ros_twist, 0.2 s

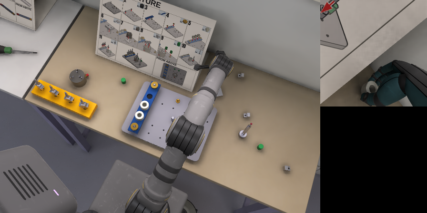R 659 7 26, 0 0 -100, 99 14 0, 23, tips 14 23 105, 18 58 105, 3 58 105. Base. Camera 9 -63 1126, 34 16 -93, 44 -90 1

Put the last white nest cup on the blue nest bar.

twist: {linear: {x: -0.008, y: -0.006, z: 0.047}, angular: {x: 0.00, y: 0.00, z: 0.00}}
gripper: {position: 0.008}
thumb: {thumb_x: 0.000, thumb_y: 0.000, thumb_z: 0.000}
index: {index_x: 0.000, index_y: 0.000, index_z: 0.000}
middle: {middle_x: 0.000, middle_y: 0.000, middle_z: 0.000}
cmd_vel: {linear: {x: 0.000, y: 0.000}, angular: {z: 0.00}}
